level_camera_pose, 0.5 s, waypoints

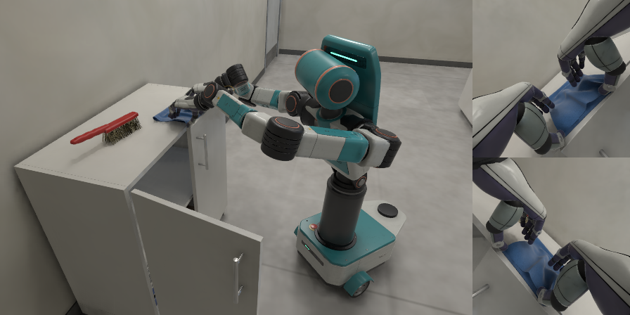R -173 524 1187, -41 91 0, -91 -41 3, 45, tips 17 19 122, 21 79 123, 4 79 123, -12 79 119, -27 81 107. L -207 525 1093, -35 91 21, 78 41 -48, 46, tips 16 -18 122, 21 -79 123, 4 -79 123, -13 -79 119, -28 -81 107. Camera 1350, 0 54 84, 100 0 0
R457631547459591500409459503045t500500500i500500500m500500500r500500500l500500500 L448631523465591521578541452046t500500500i500500500m500500500r500500500l500500500

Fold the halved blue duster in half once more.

R456631551459591501409459502051t496492500 L447631525465591521578541452050t499504500
